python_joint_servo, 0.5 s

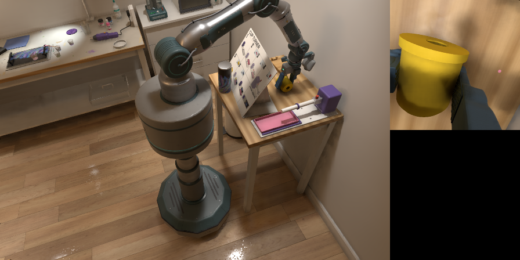R joints -5 67 78 6 32 94, 680 65 865, 4 6 -100, 100 -7 4, 66. Torso joints 353. Base. Camera -131 -871 1843, 15 64 -75, 94 -34 -10
arm.servo_j([-0.080, 1.174, 1.355, 0.097, 0.562, 1.643])
arm.gripper.move(0.066)
torso.move(0.353)
base.move(0.000, 0.000, 0.000)

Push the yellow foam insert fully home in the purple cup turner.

arm.servo_j([-0.071, 1.107, 1.398, 0.094, 0.586, 1.643])
arm.gripper.move(0.056)
